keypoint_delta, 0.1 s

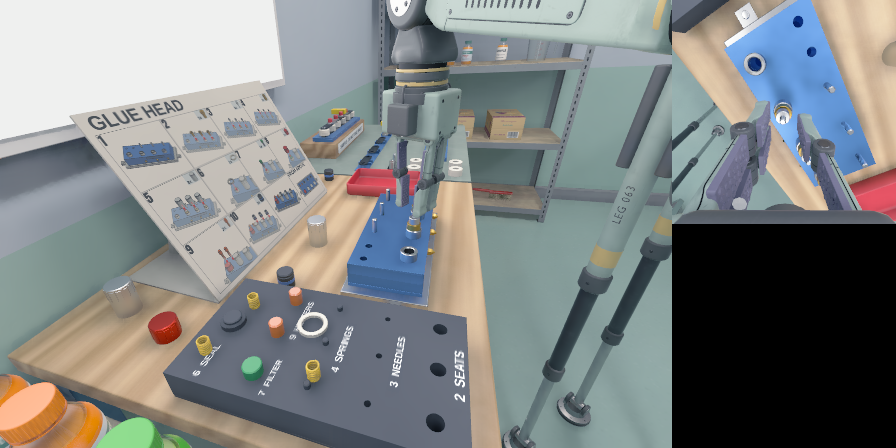R 103 197 427, 0 100 0, -68 0 74, 26. Base. Camera 277, -3 48 88, 100 6 0

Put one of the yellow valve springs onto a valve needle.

R468483482506500501494500501
